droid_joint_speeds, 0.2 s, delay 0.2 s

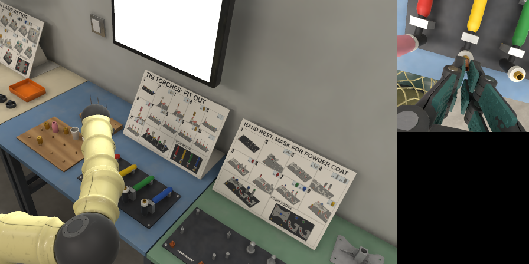R joints 147 65 38 128 -72 -80 51, 549 -339 126, 0 0 -100, 0 -100 0, 7. Torso joints 555. Base. Camera 21 -1010 1026, 66 39 -64, 57 -81 10

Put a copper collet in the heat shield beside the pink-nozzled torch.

[-0.01, 0.00, -0.01, 0.00, -0.02, 0.01, 0.00, 1.00, 0.000, 0.000, 0.000, 0.00]
